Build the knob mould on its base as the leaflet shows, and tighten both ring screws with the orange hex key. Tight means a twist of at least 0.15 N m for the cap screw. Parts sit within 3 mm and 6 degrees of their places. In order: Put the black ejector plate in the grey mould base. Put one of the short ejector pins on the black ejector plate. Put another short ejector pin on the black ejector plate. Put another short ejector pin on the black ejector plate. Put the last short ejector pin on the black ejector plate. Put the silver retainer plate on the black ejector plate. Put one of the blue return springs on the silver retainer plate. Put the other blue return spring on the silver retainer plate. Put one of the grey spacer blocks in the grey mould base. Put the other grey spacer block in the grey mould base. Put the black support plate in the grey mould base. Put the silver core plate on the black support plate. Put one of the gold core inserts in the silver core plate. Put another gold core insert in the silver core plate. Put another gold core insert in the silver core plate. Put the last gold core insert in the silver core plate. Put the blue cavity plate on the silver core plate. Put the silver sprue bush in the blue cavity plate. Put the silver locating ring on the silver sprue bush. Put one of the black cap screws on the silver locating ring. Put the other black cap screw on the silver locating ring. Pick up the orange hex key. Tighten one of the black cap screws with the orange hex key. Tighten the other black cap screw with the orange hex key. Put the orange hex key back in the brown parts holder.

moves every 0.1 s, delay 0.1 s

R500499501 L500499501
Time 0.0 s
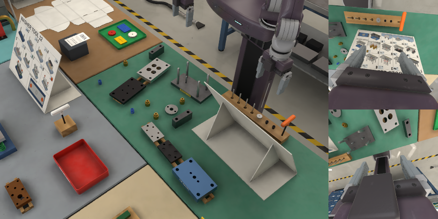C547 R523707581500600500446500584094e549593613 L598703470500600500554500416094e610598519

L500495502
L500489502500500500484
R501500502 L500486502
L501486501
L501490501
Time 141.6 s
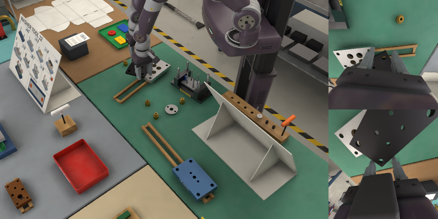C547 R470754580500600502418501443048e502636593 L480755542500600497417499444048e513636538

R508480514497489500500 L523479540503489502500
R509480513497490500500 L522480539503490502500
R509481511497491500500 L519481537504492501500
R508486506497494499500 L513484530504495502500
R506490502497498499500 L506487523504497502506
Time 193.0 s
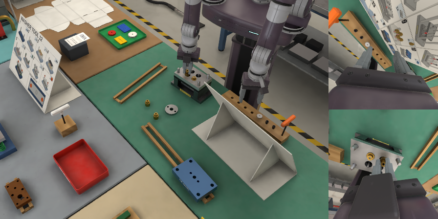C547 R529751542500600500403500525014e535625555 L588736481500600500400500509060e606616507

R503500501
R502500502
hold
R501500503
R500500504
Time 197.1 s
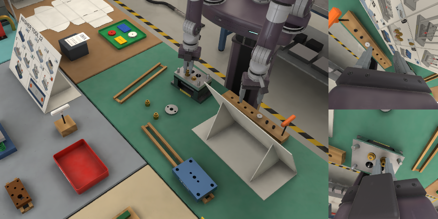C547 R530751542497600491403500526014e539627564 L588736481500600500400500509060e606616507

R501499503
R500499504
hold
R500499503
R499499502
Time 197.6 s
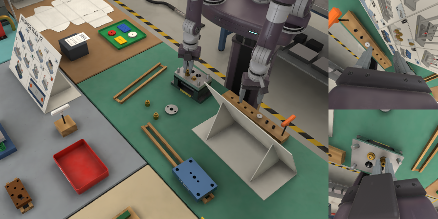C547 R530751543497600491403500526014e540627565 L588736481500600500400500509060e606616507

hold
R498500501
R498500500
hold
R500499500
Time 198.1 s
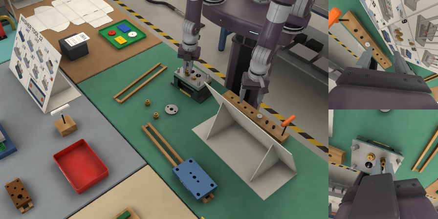C547 R529751542498600491403500526014e539627565 L588736481500600500400500509060e606616507

hold
R501499500
R502500500
R502500501
R501499502
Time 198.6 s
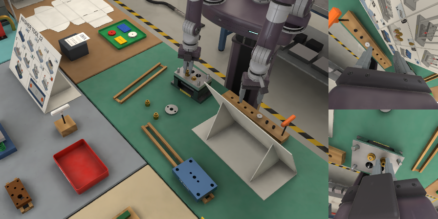C547 R530752542498600491403500526014e539627564 L588736481500600500400500509060e606616507

R499499502
R499500502
hold
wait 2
R501500501
R501501501
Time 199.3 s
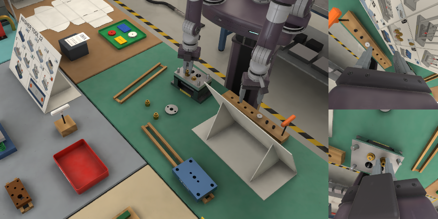C547 R530752542498600491403500526014e539627564 L588736481500600500400500509060e606616506

R500502501
R500502501
R501503501
R501503501
R500504501
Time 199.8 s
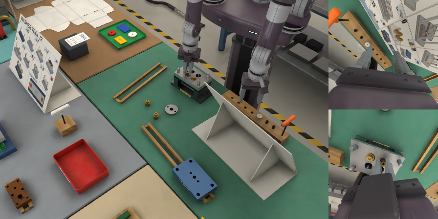C547 R530754542498600491403500526014e539629564 L588736481500600500400500509060e606616506

R500504501
R500504501
R500503501
R500502501
R500499501
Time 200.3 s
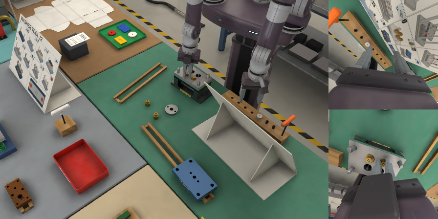C547 R530756542498600491403500526014e539631564 L588736481500600500400500509060e606616506

hold
hold
hold
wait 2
R500499501500500500515
hold
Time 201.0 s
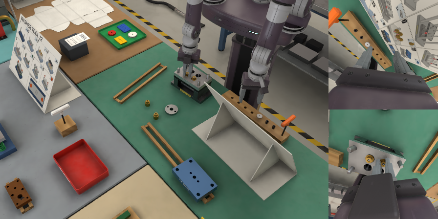C547 R530755542498600491403500526014e539631564 L588736481500600500400500509060e606616507

hold
hold
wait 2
R501489503501500500500
R500478505502500499504
R493476504505499498500
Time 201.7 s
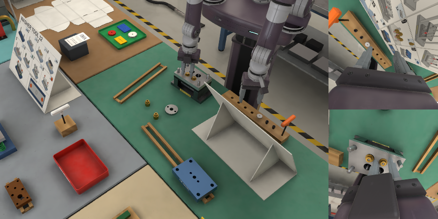C547 R530752543498600492403500526031e538626564 L588736481500600500400500509060e606616506

R482481501507499498500
R469494490506499499500
R459507479
R456513474501499500500
R455514473500499500504
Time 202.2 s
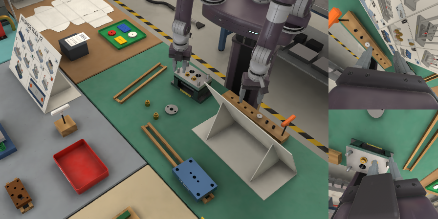C547 R515749537501600500403501524033e527627557 L588736481500600500400500509060e606616507

R455514472499499501500
R456515471499499501500
R456516470499498501500
R457517470499498501503
R466520478
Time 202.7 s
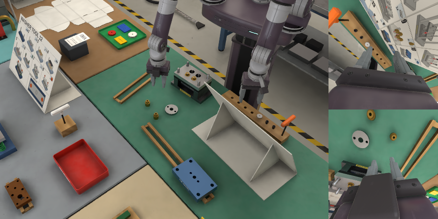C547 R494756523501600500402501522037e517640552 L588736481500600500400500509060e606616507

R478522487
R489518494
R496511498
R498506500
R499503501500500501500
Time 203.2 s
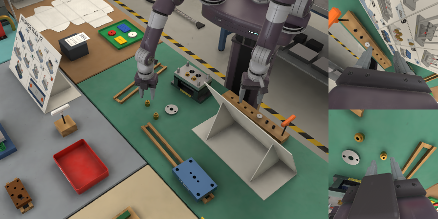C547 R483767515501600500402501521040e511655549 L588736481500600500400500509060e606616507

hold
hold
hold
hold
R501506500
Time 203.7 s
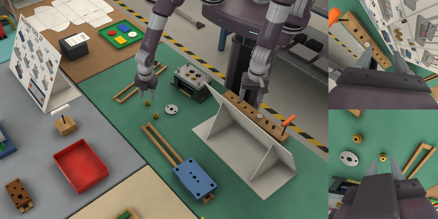C547 R483767515500600500402500521040e511656549 L588736481500600500400500509060e606616507

R501512500
R501514500
R500511500
R500507500
R500503501
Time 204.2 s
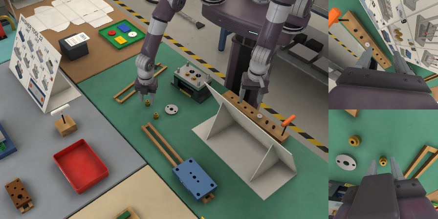C547 R483774515500600500402500521040e511662549 L588736481500600500400500509060e606616507

R500500500
hold
hold
R501499501500500500460
hold
hold
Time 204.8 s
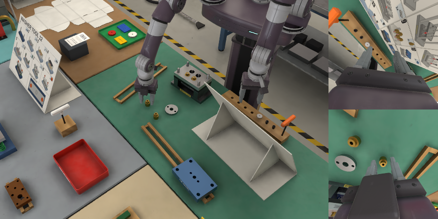C547 R482774515500600500402500521015e511662549 L588736481500600500400500509060e606616507

hold
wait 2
R507491503
R515482506
R527475511
R538471516500501500500
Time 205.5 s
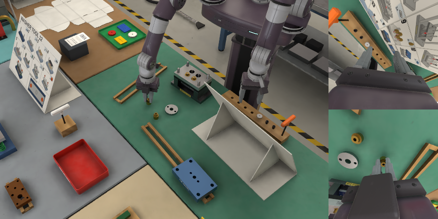C547 R486769517500600500402500521015e514653549 L588736481500600500400500509060e606616507

R542471519
R543473520
R542474520501501499500
R542474520
R543474519
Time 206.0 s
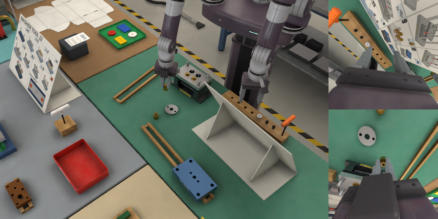C547 R509755527499600499403499523015e527632553 L588736481500600500400500509060e606616507

R543473518500501499500
R544473518
R544476518501501499500
R544480516
R541487515
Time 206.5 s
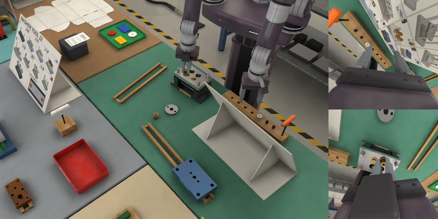C547 R529742535499600499403499525015e539619558 L588736481500600500400500509060e606616507

R531503512
R518517508
R507518504500501499500
R502512502
R501507503
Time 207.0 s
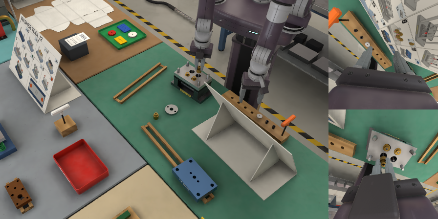C547 R543746541500600500403500526015e547621557 L588736481500600500400500509060e606616506

R501504502
hold
hold
R500499501
hold
